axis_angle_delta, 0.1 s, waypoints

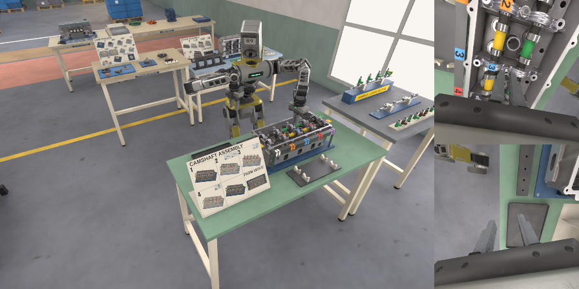R 327 -267 264, 0 0 -100, 94 35 0, 40. L 562 38 212, 0 0 -100, -99 -15 0, 9. Base. Camera 1554 -848 1042, -73 27 -62, 37 93 -3

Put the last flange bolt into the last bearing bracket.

right position: 0.0 0.0 0.0; rotation: 0.62 0.29 -0.73 0.5
left position: -0.2 0.1 -0.7; rotation: 0.00 0.00 1.00 10.5; gripper: 0.0
base: 0.0 0.0 0.0
